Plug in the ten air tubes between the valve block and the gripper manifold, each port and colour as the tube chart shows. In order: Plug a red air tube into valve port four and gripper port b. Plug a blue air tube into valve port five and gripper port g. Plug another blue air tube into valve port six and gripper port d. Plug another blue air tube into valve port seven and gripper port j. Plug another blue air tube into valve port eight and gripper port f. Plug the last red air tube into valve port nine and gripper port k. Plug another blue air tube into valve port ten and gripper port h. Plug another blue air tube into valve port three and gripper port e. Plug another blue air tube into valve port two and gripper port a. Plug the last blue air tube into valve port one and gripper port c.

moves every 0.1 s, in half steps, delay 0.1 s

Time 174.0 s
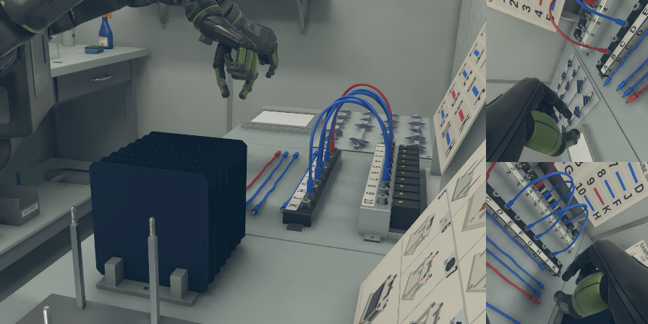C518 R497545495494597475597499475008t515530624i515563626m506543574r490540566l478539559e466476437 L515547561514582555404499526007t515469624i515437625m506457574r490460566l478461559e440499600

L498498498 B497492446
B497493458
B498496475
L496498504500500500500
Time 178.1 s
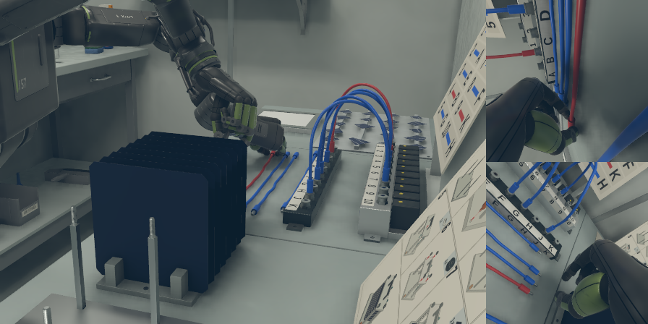C518 R497566481494597475596499473008t515530624i515563626m506543574r490540566l478539559e464487431 L519595565519558579403500524000t515463623i516440625m506457571r490460563l479461558e455524590

Lt500502501i500501500m500500497r500500497
Lt500503501i500499500m500500497l500500498
Lt501496499i501506499r500499499
R498498498 Lt501487495i502514495r500499499l500499499
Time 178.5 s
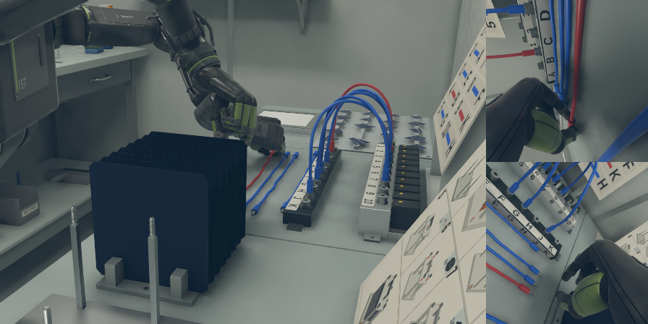C518 R497566481494597475596499473008t515530624i515563626m506543574r490540566l478539559e464487431 L519595565519558579403500524000t515463623i516440625m506457568r490459561l479460555e455524590

Lt502481493i503519493m500499498r500499498l500499498
Lt502483493i504519492m500500497r500500497
Lt502483494i504520492m500500497r499499497l500499498
Lm500500497l500499498
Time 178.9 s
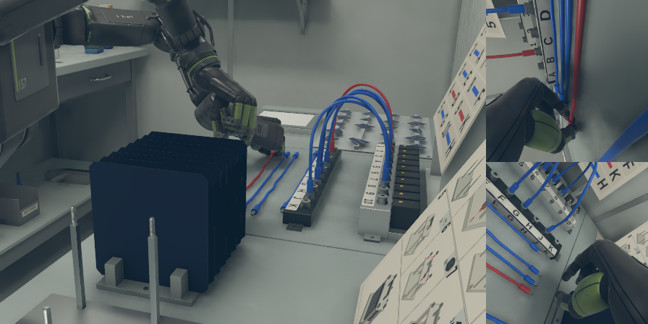C518 R497566481494597475596499473008t515530624i515563626m506543574r490540566l478539559e464487431 L519595566519558579403501523000t515461623i518441625m506456565r490459558l479459553e455524590

Lm500499498
Lr500499499
hold
hold
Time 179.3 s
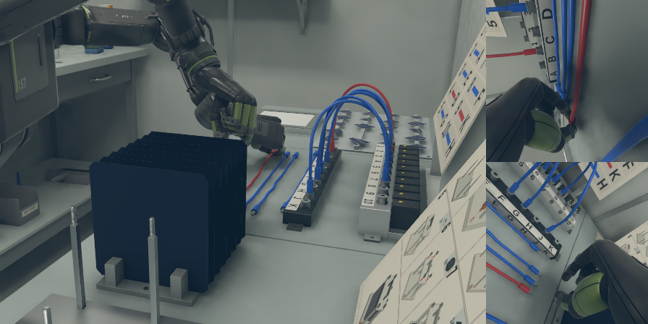C518 R497566481494597475596499473008t515530624i515563626m506543574r490540566l478539559e464487431 L519594566519558579403501523000t514461623i519441625m506455563r490457557l478458552e455524590

R500502500 L496500496t505484493r500499499l500500499
R500506504 L496490496496502502500
R500514508 L496466492492502502500
R500518510498500502500e504508506 L498438490490502502500t504486495i499517493m500500499e489462517
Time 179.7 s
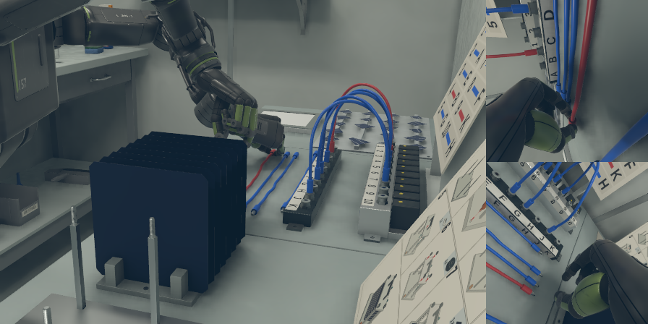C518 R497568482493596475596499473008t515530624i515563626m506543574r490540566l478539559e465488432 L519590565519561577403500524000t515461623i520442625m506455563r490457556l478458551e454523592

R503520512e505512522 L501412486484502505500t503493498i498510496e481448521
R503522512 L501398482478504507500t503495499i498508497e475444525
R503524512498500500500 L501390480476506507500t503493498i501508497e471446525
R503522512e511530515 L501390480476504507500t501493498i501507498e471452521
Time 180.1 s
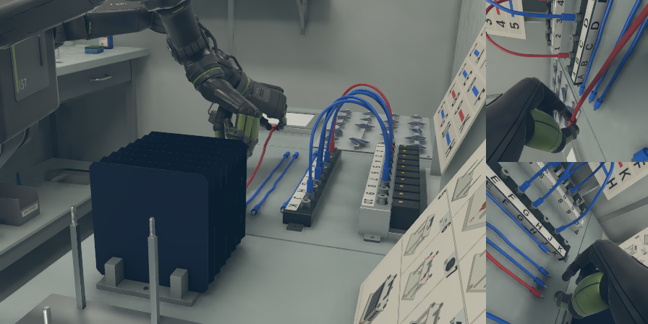C518 R498573485492596473596500473008t515530624i515563626m506543574r490540566l478539559e466491437 L519572561519571567404500527000t518463624i516442624m506455562r490457556l478458551e448511597

R503522512e513536511 L501394480476504507500t500492497e473456517
R504520510500500500500e511534511 L501402480478504507500
R502514508498500500500e507524512 L499422486482504505500
R500508504 L500448492488502503500
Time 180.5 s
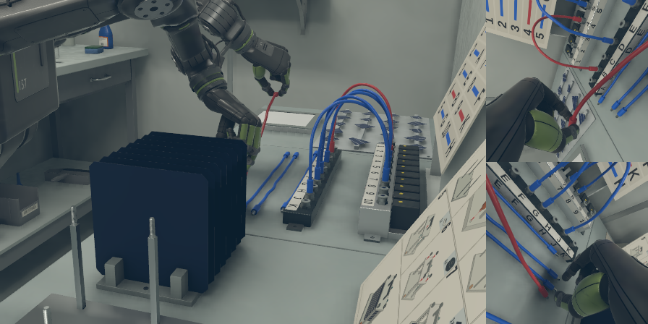C518 R499577487492596472596500473008t515530624i515563626m506543574r490540566l478539559e468498439 L520552557517582555405500530000t517463623i516441625m506455562r490457556l478458551e443503600

L500474496
hold
L498498496
L498498498500500500500t499493498i501508497
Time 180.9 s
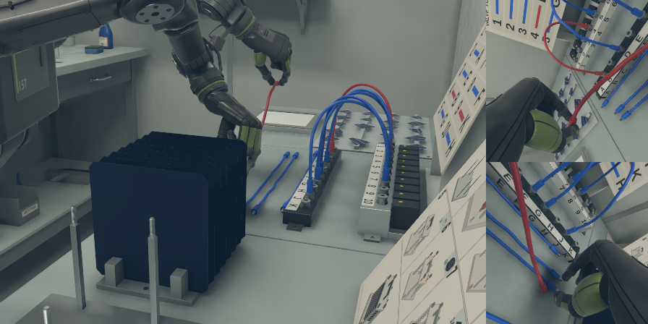C518 R499578488492596472596500473008t515530624i515563626m506543574r490540566l478539559e468498439 L520549557516583553405500530000t517463623i516441625m506455562r490457556l478458551e443502601

R498498498
hold
hold
hold
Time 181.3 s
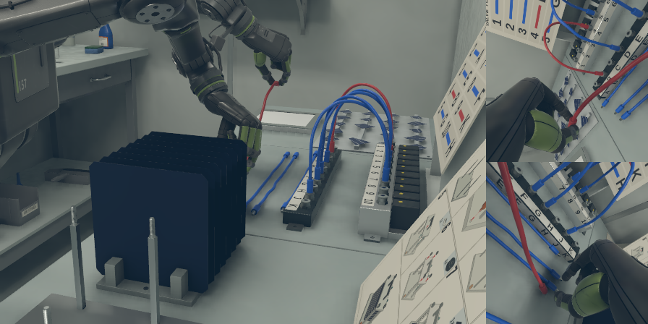C518 R499578488492596472596500473008t515530624i515563626m506543574r490540566l478539559e468498439 L520549557516583553405500530000t516464624i516442624m506455562r490457556l478458551e443502601

hold
hold
R496520496498502500500
R496542494498504500500
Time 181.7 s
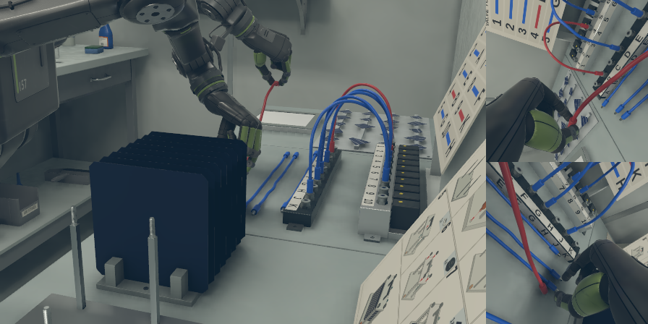C518 R499581487492595471596500472008t515530624i515563626m506543574r490540566l478539559e468499440 L520549557516583553405500530000t516464624i516442624m506455562r490457556l478458551e443502601

R496552494496504500500e512554505
R496552496496504500500e510554507
R496540496e506540506 Lt499491497i501507498
R496520496e502518504
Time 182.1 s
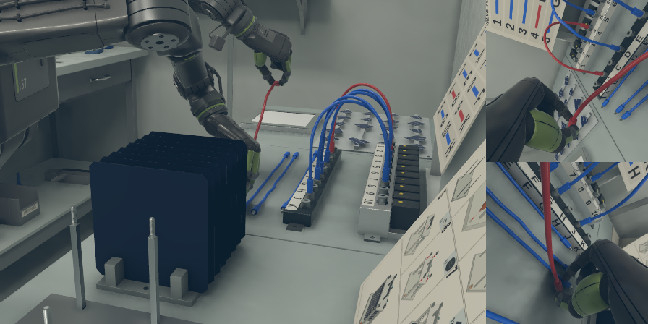C518 R499590487491595469595499469008t515530624i515563626m506543574r490540566l478539559e470509441 L520550557516583553405500530000t516464624i516442624m506455562r490457556l478458551e443502601

R496506498
hold
hold
R500498498
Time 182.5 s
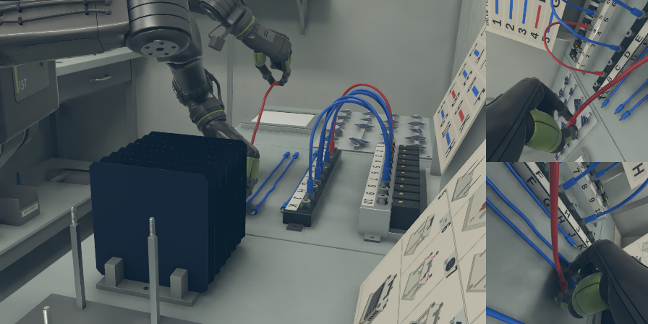C518 R499591487491595469595499469008t515530624i515563626m506543574r490540566l478539559e470510441 L520549557516583553405500530000t515463623i516441625m506455562r490457556l478458551e443502601

hold
hold
hold
hold
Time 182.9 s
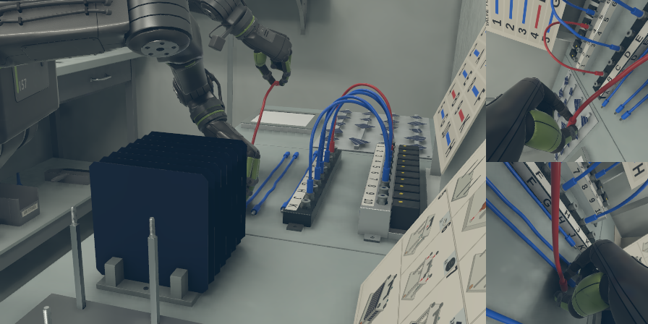C518 R499591487491595469595499470008t515530624i515563626m506543574r490540566l478539559e470510441 L520550557516583553405500530000t515463623i516441625m506455562r490457556l478458551e443502601

hold
hold
Rt500501500i500498500
Rt500505500i501494500
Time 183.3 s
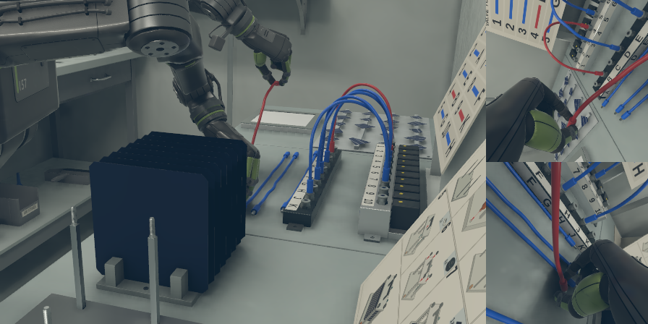C518 R499591487491595469595499470007t515531624i515562626m506543574r490540566l478539559e470510441 L520550557516583553405500530000t515463623i516441625m506455562r490457556l478458551e443502601

hold
Rt500505500i501494500
R498496500t500502500i501495500
Rt500506498i501493497m500500499
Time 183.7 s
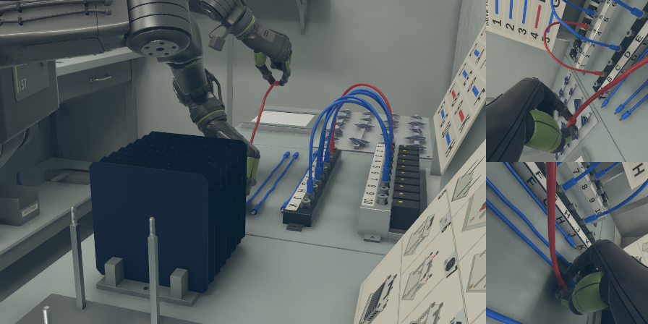C518 R499591487491595469595499469001t515534625i516558627m506543574r490540566l478539559e470510441 L520550557516583553405500530000t515463623i516441625m506455562r490457556l478458551e443502601

Rt501512495i502487494m500500497r500500497l501500498
Rt502518493i503484492
Rt502517494i503484494m500500497r500500497l501500497
Rm500500497r500500497
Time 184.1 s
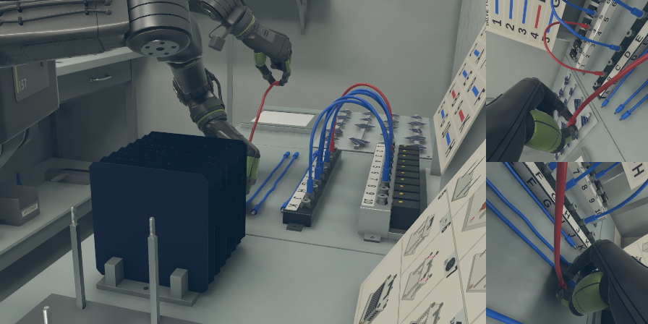C518 R499591487491595469595499469000t515536624i518556625m506544571r490540563l479539557e470510442 L520550557516583553405500530000t515463623i516441625m506455562r490457556l478458551e443502601

Rm500500497r500500497l500500498 Lt501493498i501509497
Ri501484493m500500497r500500497l500500498
hold
Rt503515495m500500497r500501497l500501498
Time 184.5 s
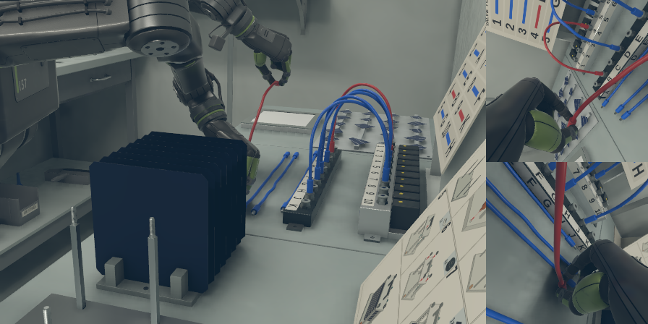C518 R499591487491595469595499470000t515536624i517556625m506544567r491540559l479540554e470510442 L520550557516583553405500530000t515463624i516442625m506455562r490457556l478458551e443502601

hold
Rm500500497l500501498
R498496496502500500500 L498496492496500500500
R498492496506500498500m500501498r499501499l500501498 L497496486492498502500
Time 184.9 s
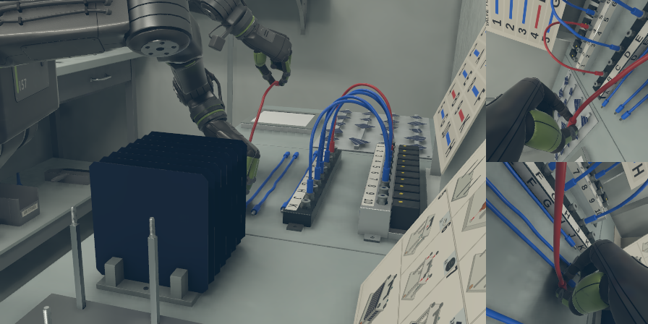C518 R499591487491595470595500470000t515536624i517556625m506544564r491541557l479541552e470510441 L520549557516584552405500530000t515463624i516442625m506455562r490457556l478458551e443502601

R498484496514500495500 L495498476484496503500
R498476494520500493500 L494498466476496503500
R498470492524500493500t504516495r500502499 L492498460468494506500
R500466490526500493500 L492498456466494506500
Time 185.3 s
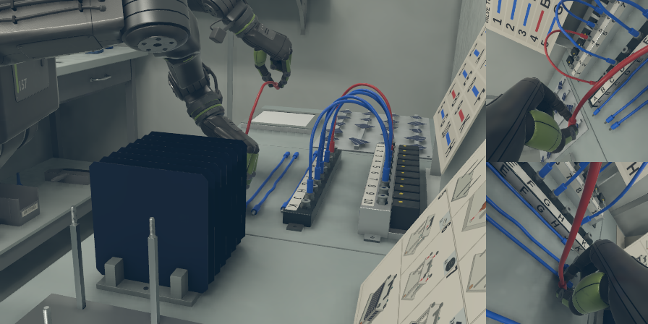C518 R499587486495598483595499470000t515536624i517556625m506545563r490542556l478542551e470507433 L519550550512592537404502526000t515463624i516442625m506455562r490457556l478458551e444503600

R503464484528500493500 L494500456466494506500
R509462478528500493500 L494502456466494506500
R511460473528498493500 L494500454464492506500
R511458471526498491500e480484429 L492500454464492506500e500508502
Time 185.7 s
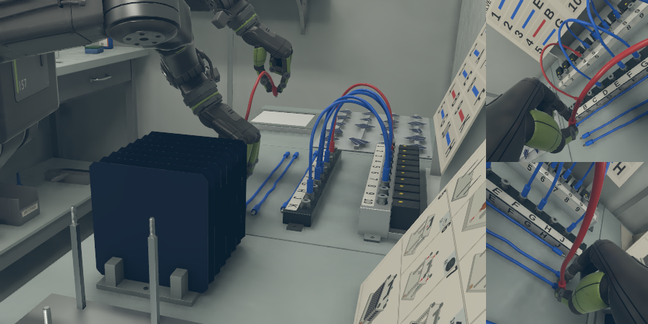C518 R501579483501600503595500470000t516536624i517556625m506545563r490543556l478542551e468504418 L518551539506599512402504521000t515463624i516442625m506455562r490457556l478458551e444506600

R511458471526500491500e476484429 L492500456466494504500
R511458473526500493500 L492500456466494504500
R511458473528500493500 L492502456464494506500
R511460471528500493500 L494502456466494506500
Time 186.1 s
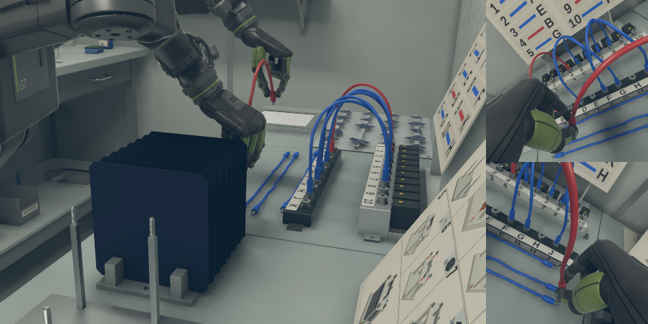C518 R504570478507597523596500471000t516536624i517556625m506545563r490543556l478542551e462502402 L516551529502599486401504515000t515463624i516442625m506455562r490457556l478458551e444509601

R511462471526500491500 L492504456466494506500
R511462471526500491500 L492504456464494506500
R511460471528500493500 L492504458464492506500
R511460473528498493500e461508446 L492504456466492506500
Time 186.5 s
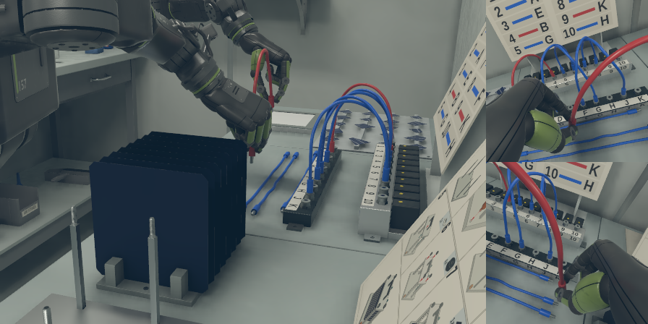C518 R507562473513590542596500471000t516536624i517556625m506545563r490543556l478542551e455504388 L515553518499592461400503508000t515463624i516442625m506455562r490457556l478458551e444514602

R511462473526498491500 L492504456466494504500
R511464475526500491500 L492504458466494504500
R509470480522500495500 L494504468474496503500
R505478486514500495500 L495502476482498503500
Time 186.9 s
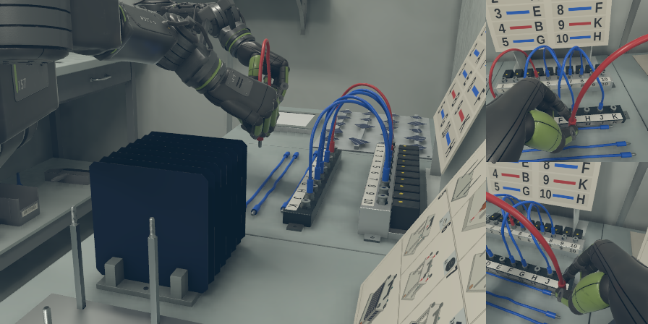C518 R510554469517580558596500471000t516536624i517556625m506545563r490543556l478542551e447507378 L514553509498581441400501504000t515463624i516442625m506455562r490457556l478458551e445519602

R502488492508500498500 L495500488490498502500
R500494498 L498498496496498500500
hold
L498498500
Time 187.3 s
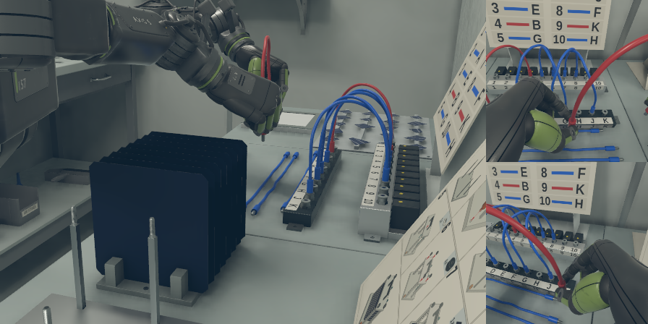C518 R510553468518578560596500471000t516536624i517556625m506545563r490543556l478542551e445507377 L513553507499578437400500503000t515463624i516442625m506455562r490457556l478458551e445520602

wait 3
R498498502
hold
R498498502
hold
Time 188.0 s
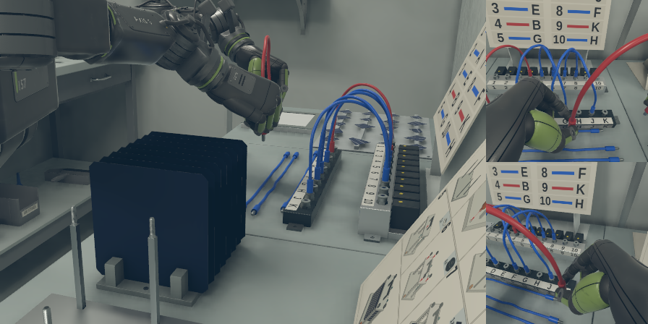C518 R510553468518578560596500471000t516536624i517556625m506545563r490543556l478542551e446507377 L513553507499578437400500503000t515463624i516442625m506455562r490457556l478458551e445520602

hold
R498494500496500500500 L496504510506502500500
R498490500490500502500 L497510522514504497500
R498482502484500505500e508488508 L496520540522506497500e490486508
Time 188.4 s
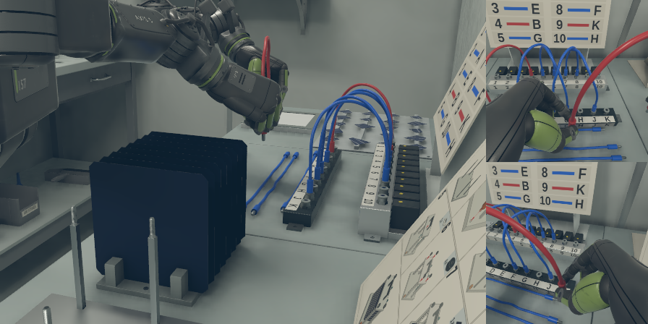C518 R510552468517580558596500471000t516536624i517556625m506545563r490543556l478542551e446506378 L513555510498581441400501504000t515463624i516442625m506455562r490457556l478458551e444520602

R498478504478500505500e515462527 L495530554530508495500
R494480508474500507500e518446537 L495532560536510494500
R493480512472500507500 L495534564538510494500
R483490517472500507500 L495536564538510494500
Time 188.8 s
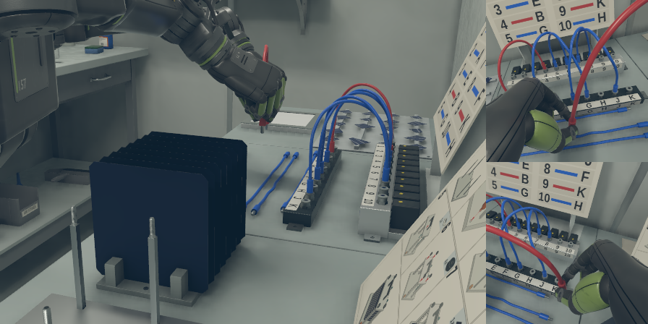C518 R509548469512591540596499471000t516536624i517556625m506545563r490543556l478542551e450497385 L513564525499594466401503512000t515463624i516442625m506455562r490457556l478458551e441517605

R477496521474500507500 L495536562538510494500
R473500525474500507500 L495536560538510494500
R473502527474498507500 L493538560538510494500
R471502527472498507500 L493538560538510494500
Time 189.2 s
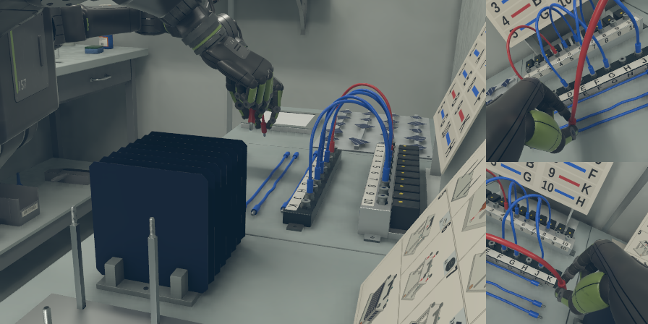C518 R504549473508597524596499472000t516536624i517556625m506545563r490543556l478542551e455491396 L512571538501600490402503520000t515463624i516442625m506455562r490457556l478458551e438517607

R471502527472500507500 L493538560538510496500e492500506
R471504527474500507500t502516494i502485494 L495536558536508496500e494498504
R473504527474500507500 L497538554532508494500e494504504
R471506527474500507500 L496538538524506495500e496512502
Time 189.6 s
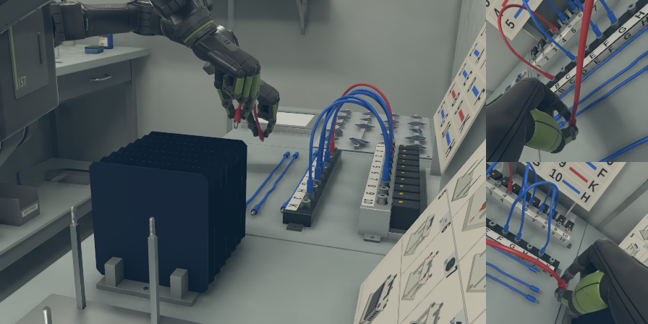C518 R498550479502600504596499472000t516536624i516556625m506545563r490543556l478542551e459485410 L511580552505599517404500527000t515463624i516442625m506455562r490457556l478458551e436518609

R471502527474500507500 L495534522514504497500e500512498
R471504525474500507500 L496534508508502500500e504514498
R475504523476498507500 L498532500e508510496
R481504517482498505500 L498524496e506508496
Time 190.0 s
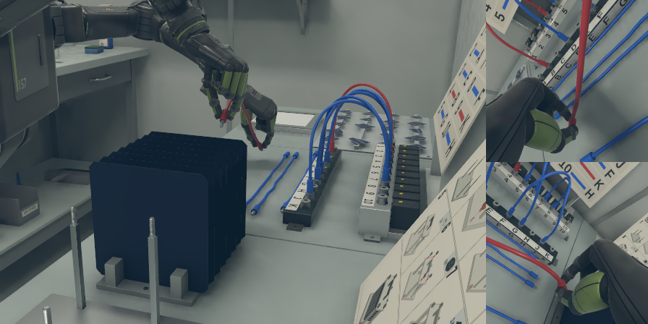C518 R492552485496599483596499473000t516536624i516556625m506545563r490543556l478542551e461482425 L511589556506597523404499529000t515463624i516442625m506455562r490457556l478458551e437520608

R487502511488500503500 L500514498
hold
hold
hold
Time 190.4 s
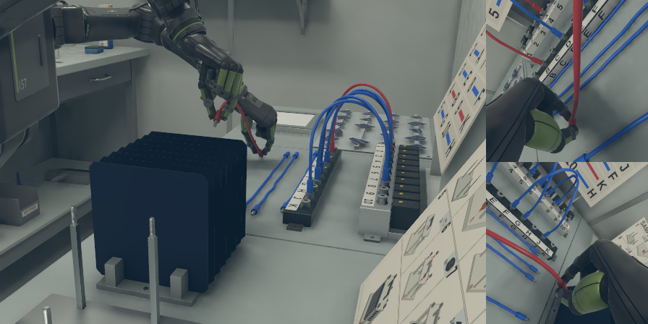C518 R491552486496598479596499473000t516536624i516556625m506545563r490543556l478542551e461482429 L511591556506597523404499529000t515463624i516442625m506455562r490457556l478458551e437521608

R498498498 L498498498
L498498498
R498498498
hold
R498498496
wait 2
Lt501494498i501506498
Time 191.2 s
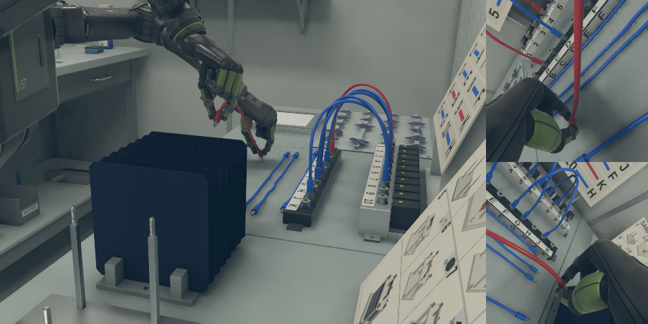C518 R491552486496598480596499473000t516536624i516556625m506545563r490543556l478542551e461482429 L511591556506597523404499529000t515463624i516442625m506455562r490457556l478458551e437521608

Lt500498499i500502499
Lt500501500i500499500
Lt500502500i500498500
Lt500502500
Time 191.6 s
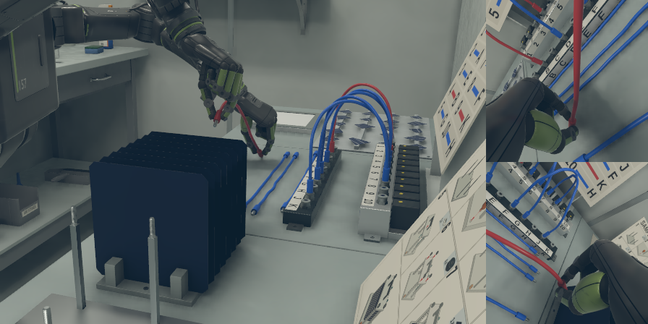C518 R491552486496598480596499473000t516536624i516556625m506545563r490543556l478542551e461482429 L511591556506597523404499529002t515465624i516440625m506455562r490457556l478458551e437521608

hold
Lt500502500m500500502r500501501l500501501
L498494498t500502500i499499500m500503504r500500503
L498490498t500502501i499498501m500500505r500501504l501502505
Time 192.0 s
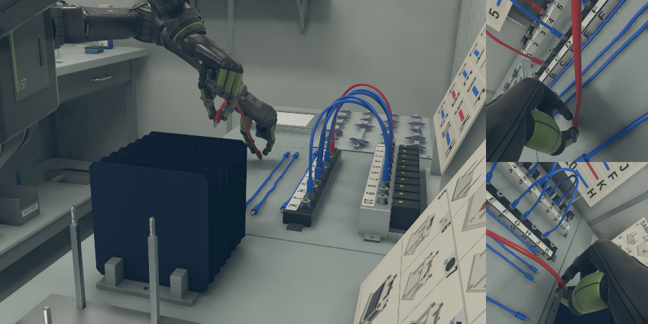C518 R491552486496598480596499473000t516536624i516556625m506545563r490543556l478542551e461482429 L511590556506597523404499529004t515467624i516439625m507456564r490457557l478459551e437521608

L498476498500500498500t500502501m500500504r500502507l501501504
L498464498m500499507
L498464498r500500503l501501503
L498474498m500500505r500500502
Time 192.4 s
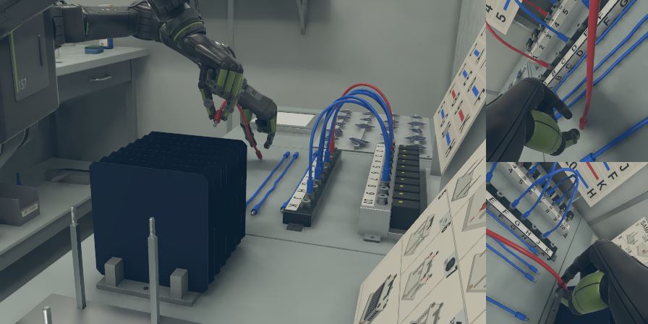C518 R491552486496598480596499473000t516536624i516556625m506545563r490543556l478542551e461482429 L511585556507597523404500529007t515469625i515437626m507457572r490459564l479461556e436519609

L500486498r500500502l501501502
L500492498l500500502
Rt501516494 Lr500501501
hold
